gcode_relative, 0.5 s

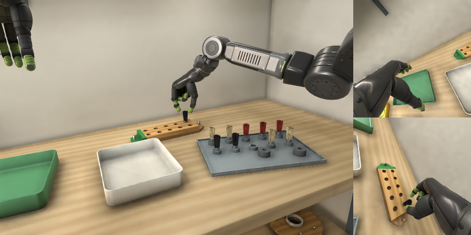R 594 -326 75, 4 0 -100, 95 30 4, 15, tips 15 26 124, 15 68 126, 7 43 74, -10 40 66, -21 39 60. L 580 110 288, 0 0 -100, -98 22 0, 96, tips 15 12 123, 21 -106 124, 4 -106 125, -13 -107 122, -28 -104 102. Camera 62 254 322, 66 -67 -33, -73 -68 -7

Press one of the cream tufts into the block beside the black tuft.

T1 G91 G1 X-56.1 Y-3.3 Z23.8 A-0.2 B0.6 C0.0 S14.9
